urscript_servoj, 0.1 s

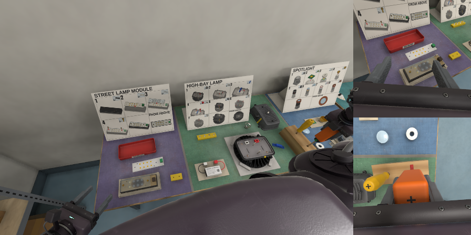R joints 48 90 -93 42 -49 21 152, 187 -837 209, -3 -22 -97, -99 12 0, 42. L joints -40 86 -34 127 27 3 -138, 322 195 215, 65 -57 -50, -66 -75 0, 77. Torso joints 937. Base. Head -22 53. Camera 122 -32 817, 56 -22 -80, -37 -93 0
servoj([0.8416, 1.5717, -1.6253, 0.7263, -0.8574, 0.3612, 2.6444]) # right
rq_move(158) # right
servoj([-0.7022, 1.4949, -0.5891, 2.2215, 0.4713, 0.0440, -2.4143]) # left
rq_move(77) # left
set_torso([0.937])
set_base([0.000, 0.000, 0.0000])
set_head([-0.3841, 0.9253])

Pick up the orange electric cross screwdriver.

servoj([0.8966, 1.6327, -1.5496, 0.7591, -0.9717, 0.3036, 2.5579]) # right
rq_move(182) # right
servoj([-0.7013, 1.4936, -0.5886, 2.2208, 0.4690, 0.0432, -2.4143]) # left
set_head([-0.3819, 0.9232])
